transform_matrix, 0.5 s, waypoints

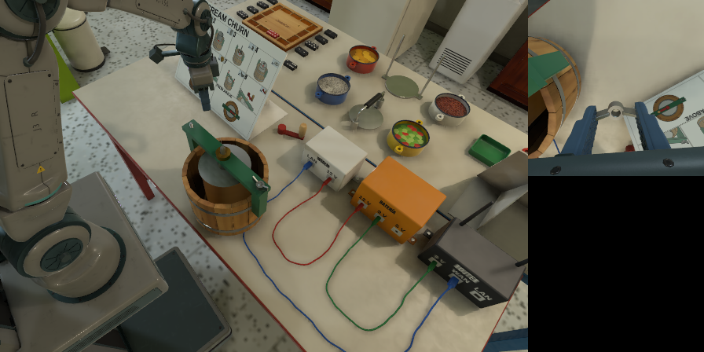R 482 183 221, 1 0 -100, 36 93 0, 41. Base. Camera 220 -376 786, 36 41 -84, 79 -61 4
matrix: -0.933 0.359 0.006 0.482 0.359 0.933 -0.004 0.183 -0.007 -0.002 -1.000 0.221; gripper: 0.041
base: 0.000 0.000 0.000

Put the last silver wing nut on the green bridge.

matrix: -0.997 -0.075 0.000 0.477 -0.075 0.997 -0.012 0.178 0.001 -0.012 -1.000 0.299; gripper: 0.031
